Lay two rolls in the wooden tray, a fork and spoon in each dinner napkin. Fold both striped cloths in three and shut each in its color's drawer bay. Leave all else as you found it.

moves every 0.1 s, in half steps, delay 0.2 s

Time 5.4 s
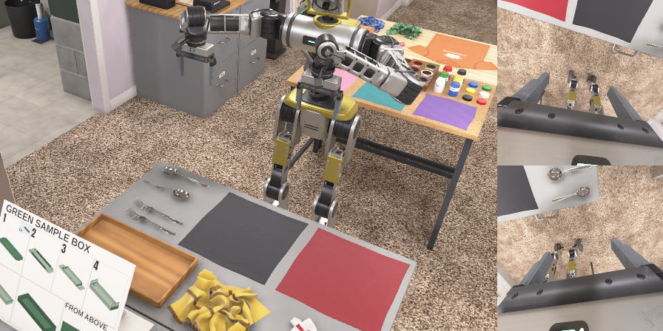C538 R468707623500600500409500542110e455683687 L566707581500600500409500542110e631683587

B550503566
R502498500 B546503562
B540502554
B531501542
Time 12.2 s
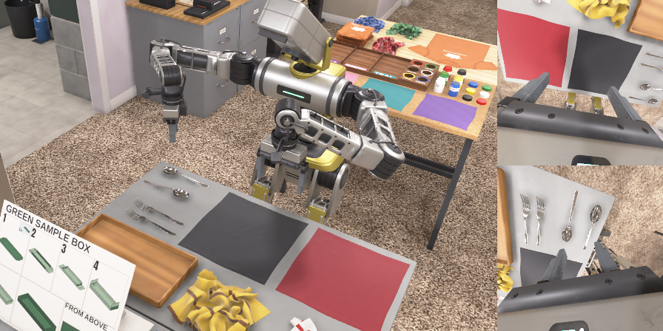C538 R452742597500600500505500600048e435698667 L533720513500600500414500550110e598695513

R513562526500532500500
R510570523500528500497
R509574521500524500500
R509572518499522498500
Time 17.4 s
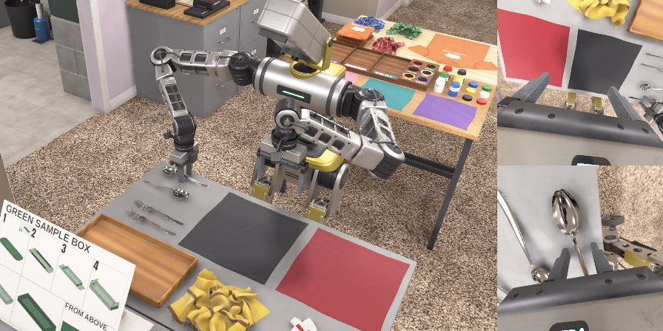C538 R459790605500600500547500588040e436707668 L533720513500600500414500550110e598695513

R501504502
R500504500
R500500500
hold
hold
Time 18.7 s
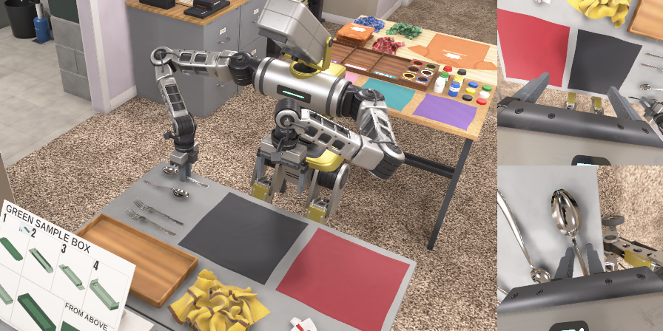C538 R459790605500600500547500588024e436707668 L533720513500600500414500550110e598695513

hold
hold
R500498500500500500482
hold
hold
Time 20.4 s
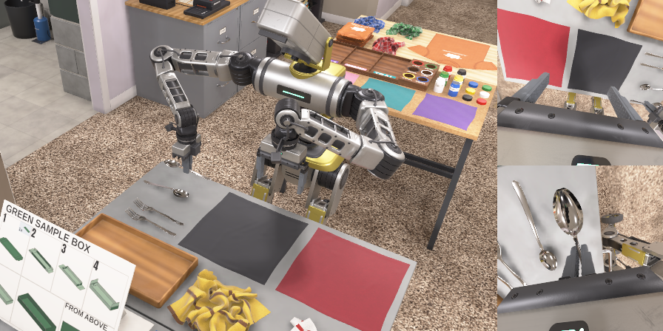C538 R463777600500600500546500589006e435706664 L533720513500600500414500550110e598695513

R532480434
R533482436
R533484436
R535488434e502506419
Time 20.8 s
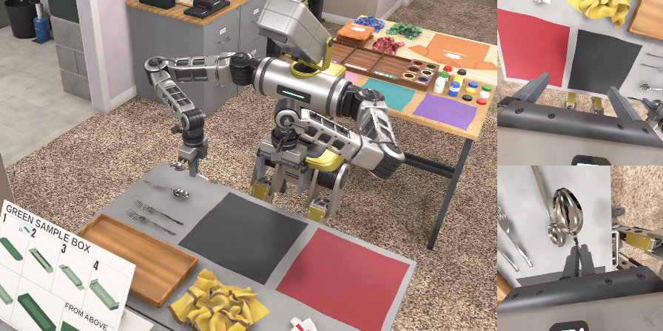C538 R470772585500600501546499589006e432710646 L533720513500600500414500550110e598695513

R535490434e508502417
R535494434
R535500434
R536502433
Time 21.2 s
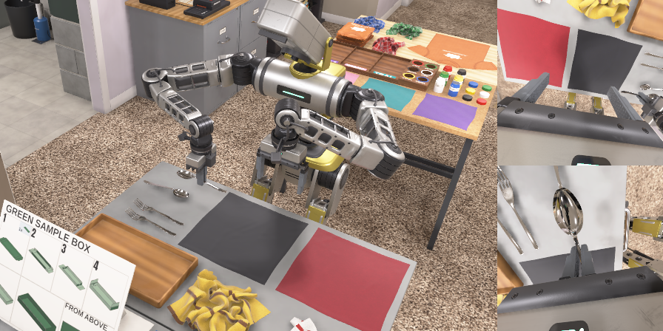C538 R478770571500600501546499589006e434711628 L533720513500600500414500550110e598695513

R536504433498502501500
R538504435
R538506435
R538508435499502498500
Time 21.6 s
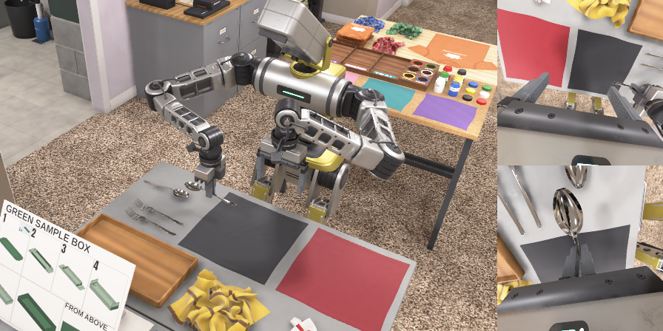C538 R486771556500600501547500588006e440714612 L533720513500600500414500550110e598695513

R539512436
R539514436498502501500
R537516437498504501500
R538518439
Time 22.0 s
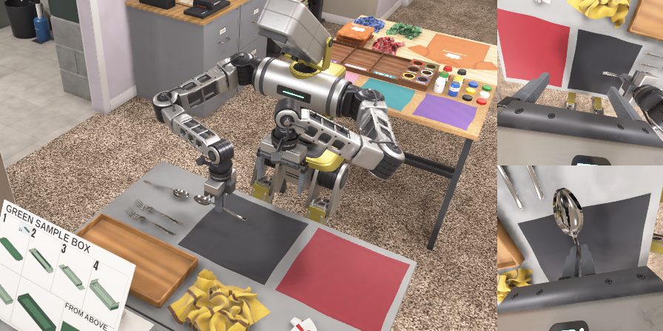C538 R494773542500600500548500588006e449716598 L533720513500600500414500550110e598695513

R538524442
R536536449
R531544458498502501500
R520544474
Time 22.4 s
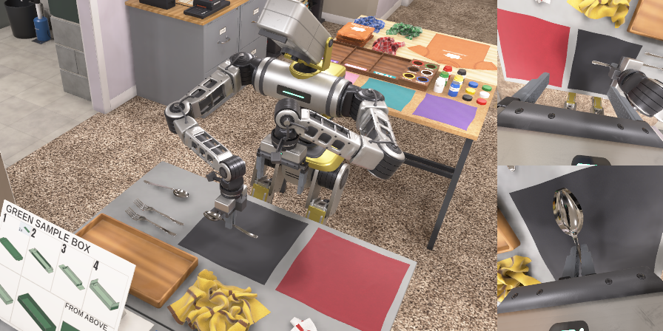C538 R502779529500600500549500587006e461718587 L533720513500600500414500550110e598695513

R509538488
R502520496499500498500
R500506500
hold
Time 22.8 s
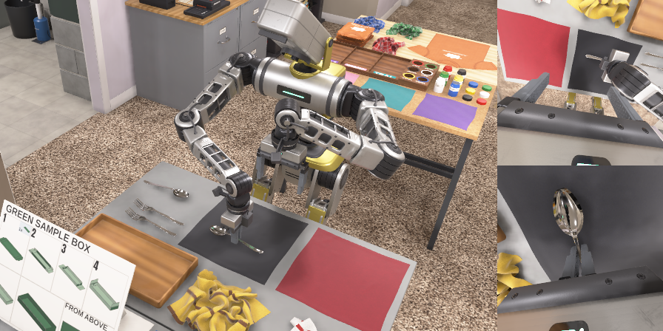C538 R505787525500600500550500587006e466722585 L533720513500600500414500550110e598695513

hold
R500502500
hold
R500504500
R500506500
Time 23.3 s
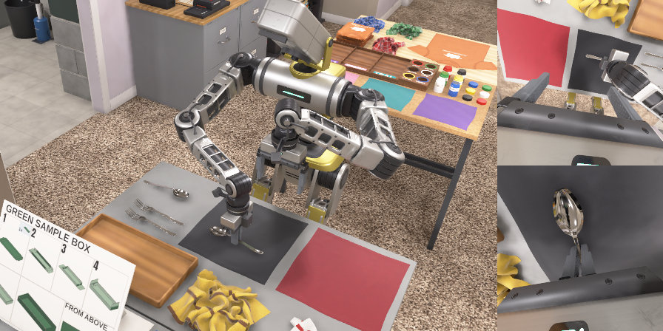C538 R505787525500600500550500587006e466722585 L533720513500600500414500550110e598695513

R500506500
R500504500
hold
hold
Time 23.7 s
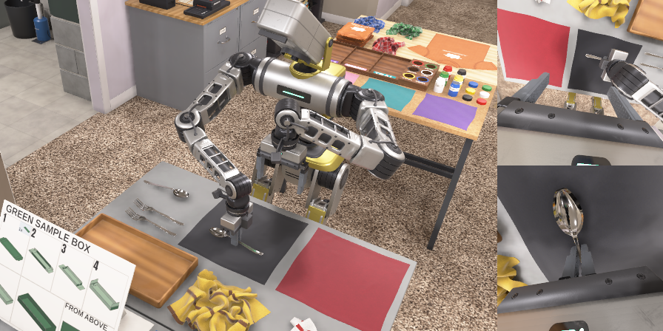C538 R505788525500600500550500587006e466723585 L533720513500600500414500550110e598695513

R500500500
hold
R500500500500500500514
R500500500500500500505
hold
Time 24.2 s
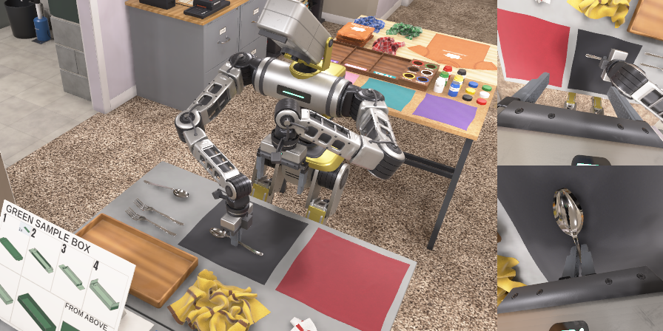C538 R505788525500600500550500587020e466723585 L533720513500600500414500550110e598695513

R500500500500500500506
hold
hold
hold
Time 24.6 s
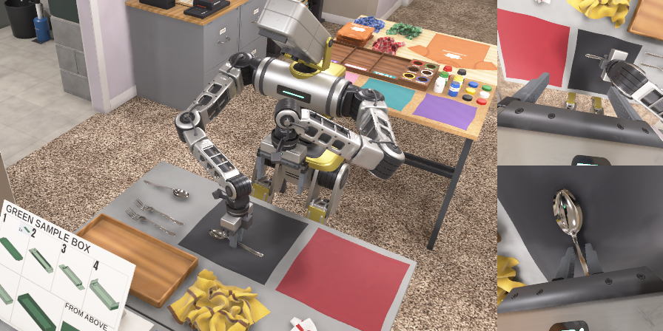C538 R505788525500600500550500587021e466723585 L533720513500600500414500550110e598695513

hold
R500484500
R498468501
R494450505
R486442508500500500506
R467452516
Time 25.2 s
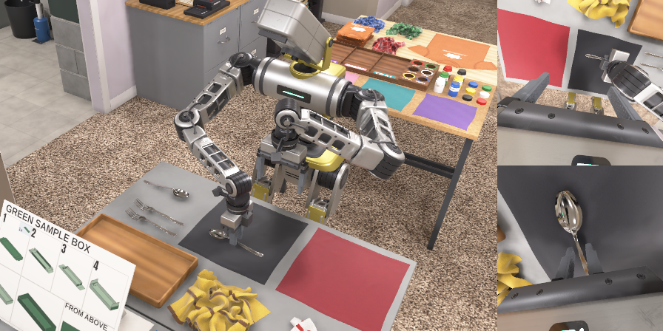C538 R505784526500600500550500587021e464720585 L533720513500600500414500550110e598695513

R449470525
R438480528
R435484531
R435486531
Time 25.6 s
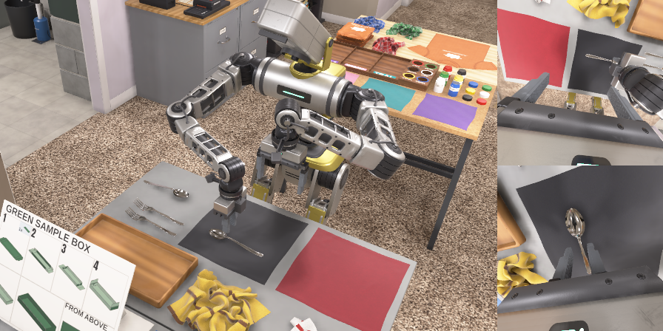C538 R497774530500600499550501587027e455715591 L533720513500600500414500550110e598695513

R435490531
R435494531
R435494531
R435496531
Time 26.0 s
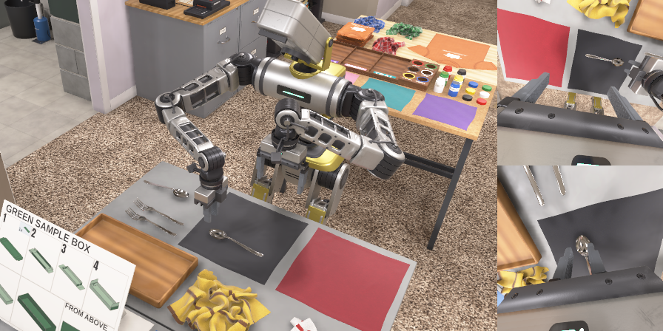C538 R482772537500600499550501587027e446714601 L533720513500600500414500550110e598695513

R435500531
R436504532
R436504532
R435506531
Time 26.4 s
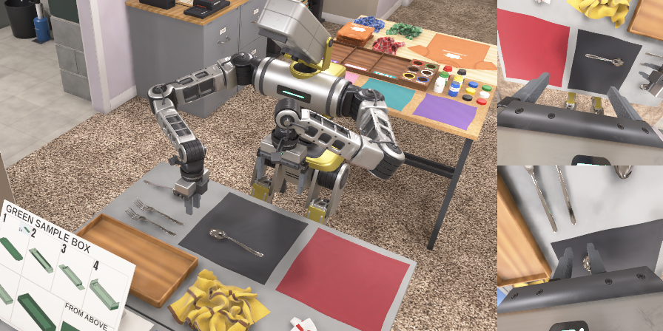C538 R468771544500600499550501587027e440712612 L533720513500600500414500550110e598695513

R435508531
R436510532
R438516531
R443526527
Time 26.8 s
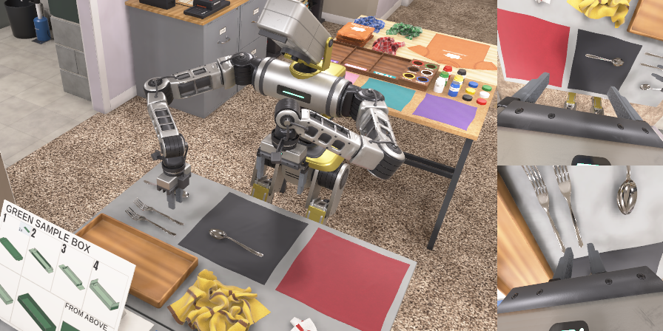C538 R454773551500600499550500587027e436712622 L533720513500600500414500550110e598695513

R450534524
R470536516
R488534507
R498520501
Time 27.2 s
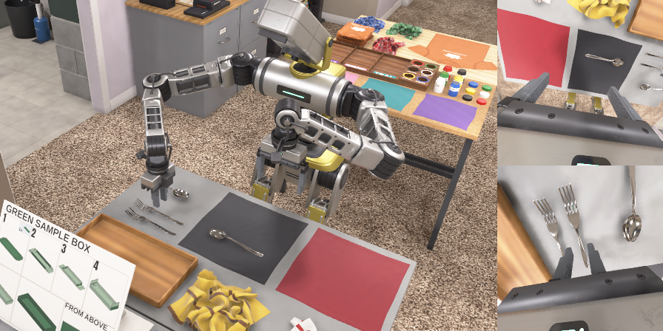C538 R442779556500600500550500587027e434714628 L533720513500600500414500550110e598695513

hold
hold
hold
R502502499500498500503
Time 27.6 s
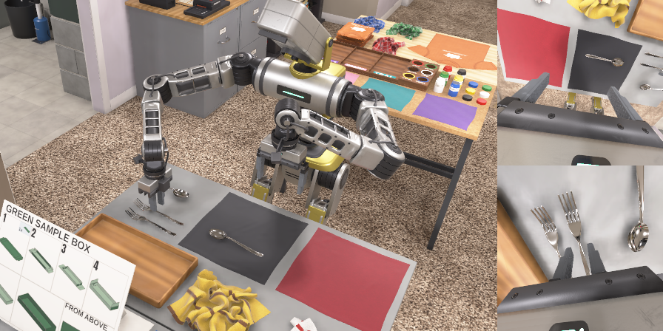C538 R441782557500600500550500587027e435715628 L533720513500600500414500550110e598695513

R505506496500498500495
R508514494
R508518494
R505518496
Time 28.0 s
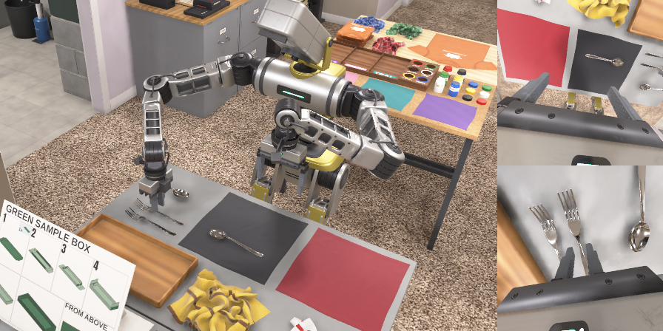C538 R442784556500600500549500587022e435715627 L533720513500600500414500550110e598695513

R502518499
R500516500
R500512500
hold
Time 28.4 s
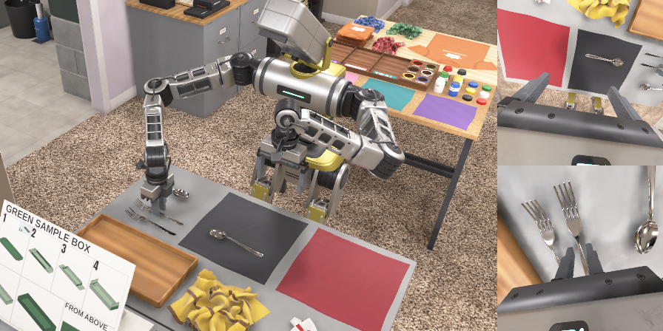C538 R443788556500600500549500587022e436717626 L533720513500600500414500550110e598695513

hold
hold
R500500500500502500488
hold
hold
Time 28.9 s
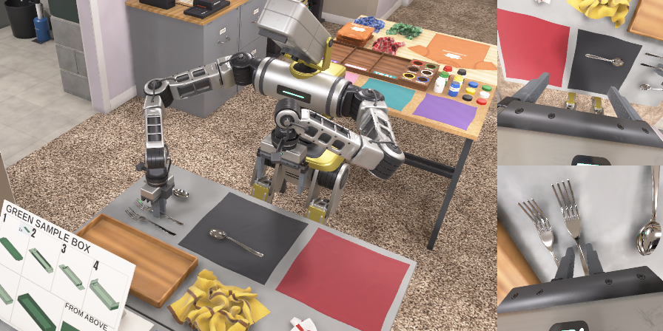C538 R443788556500600500549500587018e436717626 L533720513500600500414500550110e598695513

hold
R500500500500498500489
hold
hold
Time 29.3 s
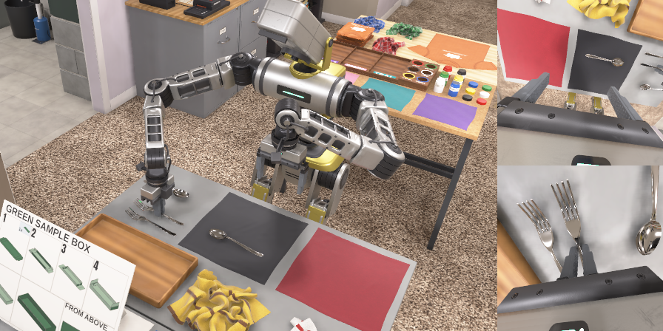C538 R443788556500600500549500587006e436717626 L533720513500600500414500550110e598695513

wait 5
R502484499
R503464498
R511448494
R523444487
